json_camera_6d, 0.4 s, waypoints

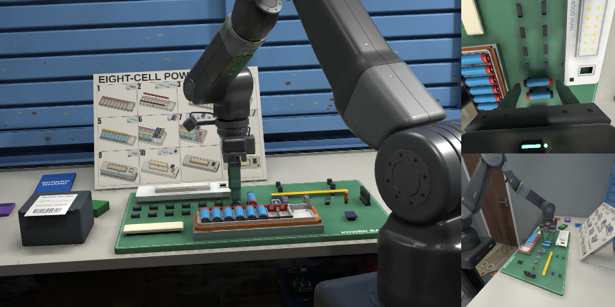R 9 75 1343, 4 97 25, -6 -25 97, 73. Camera 476, -4 -97 -26
{"arm": {"position": [0.009, 0.075, 1.343], "rotation": [-0.997, 0.052, -0.048, -0.060, -0.250, 0.966], "gripper": 0.073}}

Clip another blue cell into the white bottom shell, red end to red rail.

{"arm": {"position": [0.009, 0.090, 1.347], "rotation": [-0.997, 0.051, -0.050, -0.061, -0.254, 0.965], "gripper": 0.073}}
